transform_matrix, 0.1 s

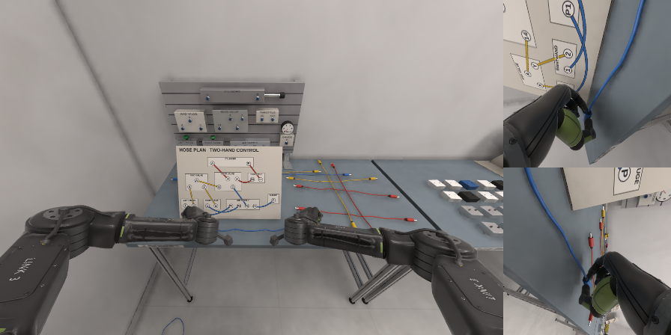R 486 -254 869, -1 -71 -71, 100 -1 0, 2, tips 18 33 106, 18 58 108, 7 43 66, -10 40 59, -21 40 53. L 491 253 870, 2 71 -71, -100 3 0, 4, tips 17 -31 106, 19 -56 108, 6 -44 65, -10 -42 58, -22 -41 53. Base. Head 0 37. Camera 111 0 1449, 80 0 -61, 0 -100 0
right matrix: 0.003 1.000 -0.006 0.486 0.705 -0.006 -0.709 -0.254 -0.709 -0.002 -0.705 0.869; gripper: 0.002; thumb: 0.018 0.033 0.106; index: 0.018 0.058 0.108; middle: 0.007 0.043 0.066; ring: -0.010 0.040 0.059; little: -0.021 0.040 0.053
left matrix: -0.016 -1.000 0.020 0.491 -0.707 0.025 0.707 0.253 -0.707 -0.002 -0.707 0.870; gripper: 0.004; thumb: 0.017 -0.031 0.106; index: 0.019 -0.056 0.108; middle: 0.006 -0.044 0.065; ring: -0.010 -0.042 0.058; little: -0.022 -0.041 0.053
base: 0.000 0.000 0.000
head: 0.000 0.649

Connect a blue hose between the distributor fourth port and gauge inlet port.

right matrix: 0.002 1.000 -0.007 0.486 0.705 -0.006 -0.709 -0.252 -0.709 -0.003 -0.705 0.879; gripper: 0.000; thumb: 0.018 0.036 0.105; index: 0.019 0.053 0.106; middle: 0.007 0.044 0.064; ring: -0.010 0.041 0.058; little: -0.021 0.041 0.052
left matrix: -0.016 -1.000 0.018 0.490 -0.706 0.024 0.708 0.252 -0.708 -0.001 -0.706 0.879; gripper: 0.001; thumb: 0.017 -0.032 0.105; index: 0.019 -0.052 0.106; middle: 0.006 -0.044 0.066; ring: -0.010 -0.042 0.059; little: -0.021 -0.040 0.054
